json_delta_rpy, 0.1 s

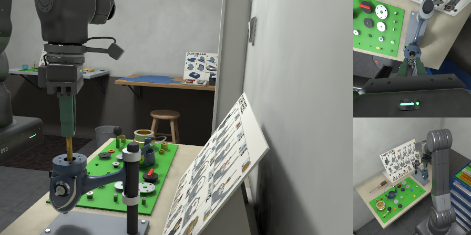R 476 -271 209, 0 0 -100, 35 -94 0, 21. Base. Camera 747 -768 373, -13 96 -25, 99 15 5

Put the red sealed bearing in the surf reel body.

{"arm": {"position": {"x": -0.2, "y": -0.1, "z": -0.7}, "grip": 0.14}}
